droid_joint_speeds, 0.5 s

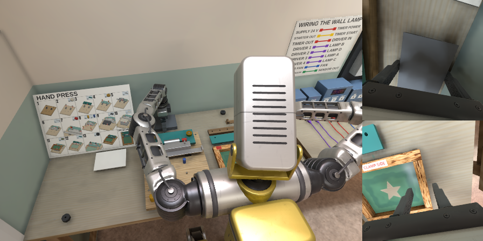R joints 127 67 -124 135 -80 81 63, 309 -244 76, 0 0 -100, 0 -100 0, 46. L joints 95 17 -113 41 110 -80 -69, 612 205 17, 0 0 -100, 100 0 0, 99. Torso joints 322. Base. Camera -235 229 814, 72 -10 -68, -17 -99 -3

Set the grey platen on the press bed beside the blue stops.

[0.00, 0.00, 0.00, 0.00, 0.00, 0.00, 0.00, 0.58, 0.13, 0.04, -0.11, 0.12, 0.10, -0.01, 0.05, 0.21, 0.001, 0.000, 0.000, 0.000]
